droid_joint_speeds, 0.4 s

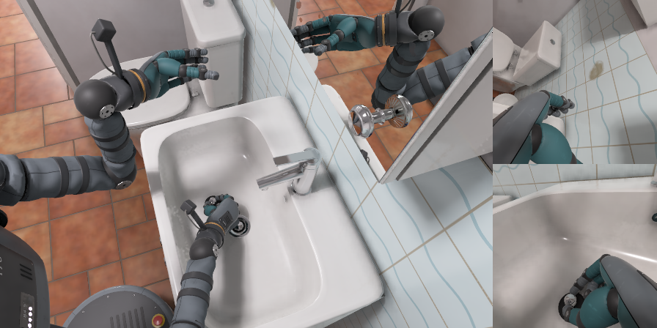R joints 54 1 -94 60 -144 16 -95, 452 210 28, -19 67 -72, 96 27 0, 7, tips 15 31 125, 15 63 126, 6 43 74, -10 40 66, -22 39 60. L joints 43 13 4 133 -15 -111 112, 494 306 434, 98 -11 -15, -4 -91 40, 96, tips 15 12 123, 21 -106 124, 4 -106 125, -13 -107 122, -28 -104 102. Torso joints 680. Camera 399 -198 928, 17 47 -86, 95 -32 1

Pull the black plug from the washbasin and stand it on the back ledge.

[0.00, 0.02, 0.02, 0.05, -0.02, 0.04, 0.01, 1.00, 0.005, 0.032, -0.011, 0.008, -0.029, -0.013, 0.000, 0.000, -0.010, 0.000, 0.000, -0.010, 0.002, 0.000, -0.008, 0.00, 0.00, 0.00, 0.00, 0.00, 0.00, 0.00, 0.00, 0.000, 0.000, 0.000, 0.000, 0.000, 0.000, 0.000, 0.000, 0.000, 0.000, 0.000, 0.000, 0.000, 0.000, 0.000, 0.000]
